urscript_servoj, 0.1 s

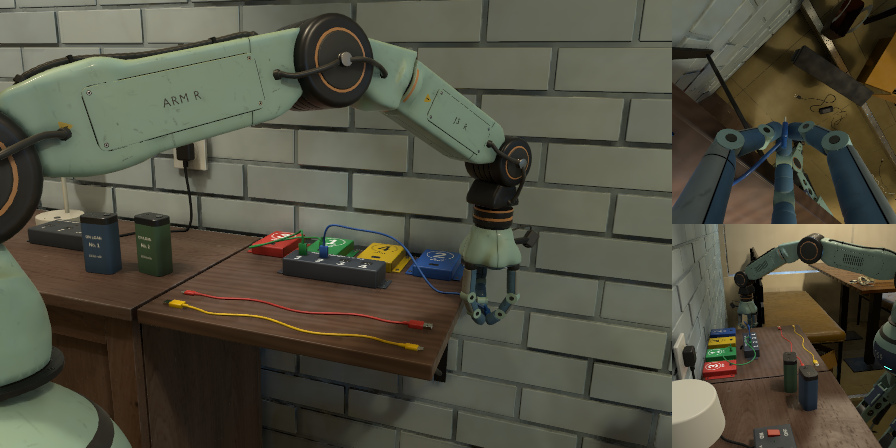R joints 41 63 49 7 62 123, 482 -449 777, -1 0 -100, -97 -23 0, 3, tips 0 -10 146, 8 6 146, -7 4 148. Torso joints 229. Base. Camera -418 -411 1159, 94 22 -26, 23 -97 1
servoj([0.7139, 1.0973, 0.8498, 0.1246, 1.0744, 2.1424])
rq_move(250)
set_thumb([0.000, -0.010, 0.146])
set_index([0.008, 0.006, 0.146])
set_middle([-0.007, 0.004, 0.148])
set_torso([0.229])
set_base([0.000, 0.000, 0.0000])

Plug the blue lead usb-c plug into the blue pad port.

servoj([0.7143, 1.0969, 0.8500, 0.1248, 1.0741, 2.1411])
rq_move(255)
set_thumb([0.000, -0.007, 0.144])
set_index([0.005, 0.003, 0.145])
set_middle([-0.007, 0.004, 0.147])
